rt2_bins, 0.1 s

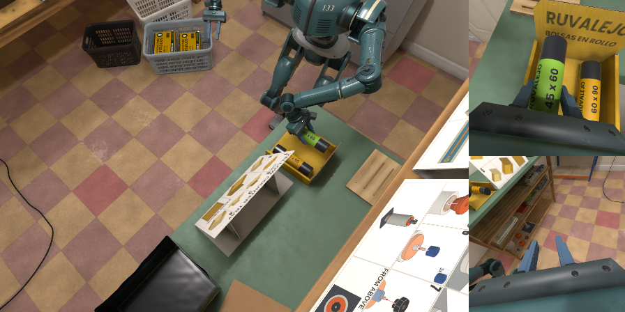R 308 -418 948, 70 38 -61, 47 -88 -1, 33. L 497 256 888, -6 58 -81, 99 -5 -12, 49. Base. Camera 1169 415 2038, -32 -29 -90, -60 80 -4

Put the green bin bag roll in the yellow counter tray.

0 128 128 128 128 128 128 177 128 128 116 129 129 128 164 128 128 128
